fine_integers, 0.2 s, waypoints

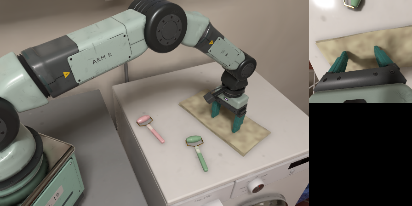R 521 -387 30, 0 0 -100, 48 88 0, 80. Camera -203 -438 701, 70 30 -66, 39 -92 0
52113,-38750,2959,7700,30448,26,8000

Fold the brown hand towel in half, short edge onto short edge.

48529,-43220,6274,7960,30439,65,5125
